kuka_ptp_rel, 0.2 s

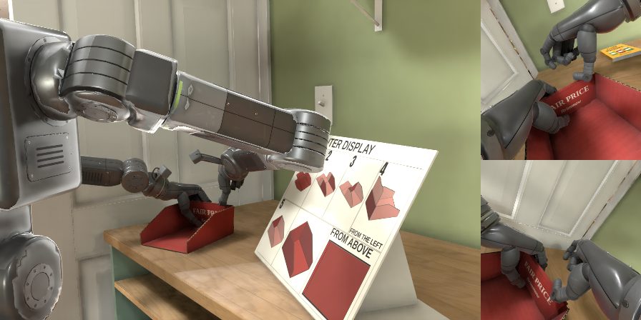R joints 61 50 -77 90 39 -21 48, 604 -191 948, 34 31 -89, 87 25 43, 27, tips 16 18 107, 16 77 107, 6 44 75, -10 40 66, -22 39 60. L joints 63 5 -84 60 43 -23 49, 586 -143 888, 10 -44 -89, -85 43 -31, 21, tips 15 -29 124, 21 -65 125, 4 -65 125, -12 -65 122, -28 -68 109. Torso joints 357. Base. Camera -574 -578 1202, 96 27 -13, 27 -96 -3

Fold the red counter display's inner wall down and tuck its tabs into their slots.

R: PTP_REL {A1 2.50, A2 1.37, A3 -0.39, A4 2.55, A5 2.64, A6 -2.23, A7 -0.83}
R: GRIP(36.8)
L: PTP_REL {A1 0.00, A2 0.04, A3 0.14, A4 0.24, A5 -0.27, A6 -0.19, A7 0.18}
L: GRIP(28.5)
L: SET_thumb({thumb_x -0.1, thumb_y 3.1, thumb_z -0.2})
L: SET_index({index_x 0.2, index_y -1.9, index_z 0.1})
L: SET_middle({middle_x 0.0, middle_y -1.9, middle_z 0.0})
L: SET_ring({ring_x 0.0, ring_y -1.2, ring_z 0.0})
L: SET_little({little_x 0.3, little_y -2.4, little_z 0.0})
